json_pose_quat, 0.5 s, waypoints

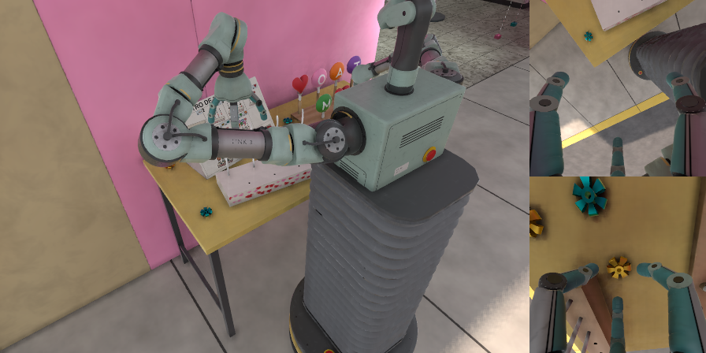R 517 -401 55, 0 0 -100, 77 -64 0, 63, tips 0 -39 147, 34 20 147, -35 20 147. L 243 339 469, 0 0 -100, 0 -100 0, 142, tips 0 82 147, 71 -41 147, -71 -41 147. Base. Camera -475 684 988, 65 -38 -66, -54 -84 -4
{"right": {"position": [0.517, -0.401, 0.055], "rotation": [0.002, -0.906, -0.424, 0.001], "gripper": 0.063, "thumb": [0.000, -0.039, 0.147], "index": [0.034, 0.020, 0.147], "middle": [-0.035, 0.020, 0.147]}, "left": {"position": [0.243, 0.339, 0.469], "rotation": [0.000, -1.000, -0.001, 0.001], "gripper": 0.142, "thumb": [0.000, 0.082, 0.147], "index": [0.071, -0.041, 0.147], "middle": [-0.071, -0.041, 0.147]}, "base": [0.000, 0.000, 0.000]}

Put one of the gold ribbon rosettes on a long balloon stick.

{"right": {"position": [0.519, -0.398, 0.013], "rotation": [-0.001, -0.878, -0.478, 0.000]}, "left": {"position": [0.242, 0.340, 0.469]}, "base": [0.000, 0.000, -0.001]}
